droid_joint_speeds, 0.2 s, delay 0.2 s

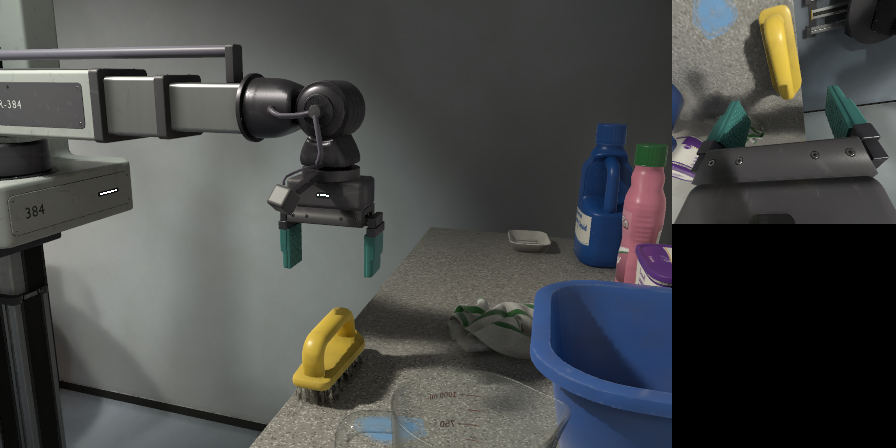R joints 4 77 87 0 -90 87, 614 -34 160, 0 0 -100, -100 0 0, 94. Torso joints 783. Base. Camera 855 -698 381, -32 91 -24, 94 33 0

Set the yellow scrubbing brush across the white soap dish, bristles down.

[0.00, 0.000, 0.000, 0.00, 0.00, 0.00, 0.00, -0.097, 0.000, 0.000, 0.00]
